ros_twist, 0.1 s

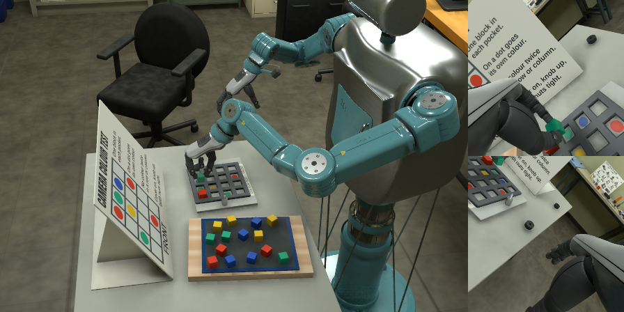R 353 -323 77, -11 0 -99, 99 0 -11, 96, tips 15 -12 123, 21 106 124, 4 106 125. L 558 -48 68, -1 0 -100, -100 7 1, 8, tips 15 -30 124, 16 -60 125, 6 -45 63. Base. Camera 837 1112 1024, -25 -76 -60, -95 30 2

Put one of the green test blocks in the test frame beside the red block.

right_twist: {linear: {x: 0.000, y: 0.000, z: 0.000}, angular: {x: 0.00, y: 0.00, z: 0.00}}
right_gripper: {position: 0.096}
right_thumb: {thumb_x: 0.000, thumb_y: 0.000, thumb_z: 0.000}
right_index: {index_x: 0.000, index_y: 0.000, index_z: 0.000}
right_middle: {middle_x: 0.000, middle_y: 0.000, middle_z: 0.000}
left_twist: {linear: {x: 0.000, y: -0.001, z: -0.011}, angular: {x: 0.00, y: 0.00, z: 0.00}}
left_gripper: {position: 0.000}
left_thumb: {thumb_x: 0.000, thumb_y: 0.000, thumb_z: 0.000}
left_index: {index_x: 0.000, index_y: 0.000, index_z: 0.000}
left_middle: {middle_x: 0.000, middle_y: 0.000, middle_z: 0.000}
cmd_vel: {linear: {x: 0.000, y: 0.000}, angular: {z: 0.00}}
